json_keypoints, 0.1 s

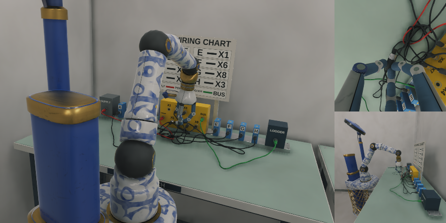R 542 126 129, 3 8 -100, 99 14 5, 7, tips 0 -16 146, 6 8 143, -6 7 144. Base. Camera -485 -437 545, 81 51 -31, 55 -83 6
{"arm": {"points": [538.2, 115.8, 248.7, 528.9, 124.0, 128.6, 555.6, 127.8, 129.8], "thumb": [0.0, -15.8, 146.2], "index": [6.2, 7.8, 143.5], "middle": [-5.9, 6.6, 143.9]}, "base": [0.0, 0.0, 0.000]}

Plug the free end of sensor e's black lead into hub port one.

{"arm": {"points": [535.3, 142.1, 269.0, 537.5, 153.5, 149.1, 557.1, 149.8, 150.8], "thumb": [0.0, -0.4, 138.1], "index": [-5.6, -3.2, 134.6], "middle": [8.2, -4.7, 133.1]}}
